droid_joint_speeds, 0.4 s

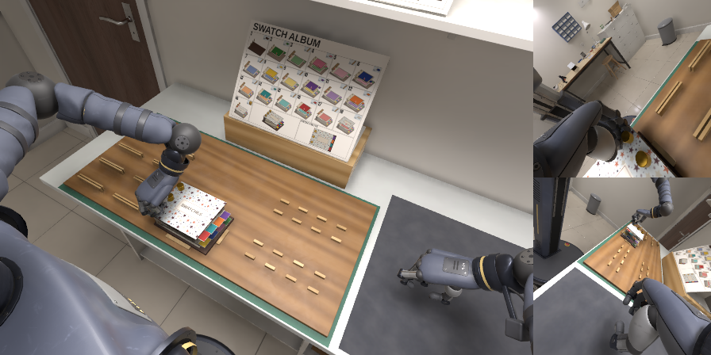R joints 69 74 -80 77 124 -79 -94, 464 -434 115, 0 0 -100, 0 100 0, 17, tips 17 24 107, 17 69 107, 6 43 74, -10 40 66, -21 39 60. L joints 84 41 -106 106 109 -100 -134, 361 210 86, -4 1 -100, 94 -34 -4, 0, tips 4 -45 120, 25 -57 125, 6 -53 123, -10 -43 55, -22 -42 51. Torso joints 705. Base. Camera 92 -241 748, 58 29 -76, 48 -87 3

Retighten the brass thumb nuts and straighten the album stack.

[0.00, 0.00, 0.00, 0.00, 0.00, 0.00, 0.00, 0.82, 0.000, 0.000, 0.000, 0.000, 0.000, 0.000, 0.000, 0.000, 0.000, 0.000, 0.000, 0.000, 0.000, 0.000, 0.000, 0.00, 0.05, 0.02, -0.02, 0.05, 0.02, 0.08, 0.88, -0.007, 0.048, 0.013, 0.005, -0.039, 0.010, -0.003, -0.024, 0.005, 0.000, 0.000, 0.000, 0.000, 0.000, 0.000, 0.000, 0.000, 0.000, 0.000]
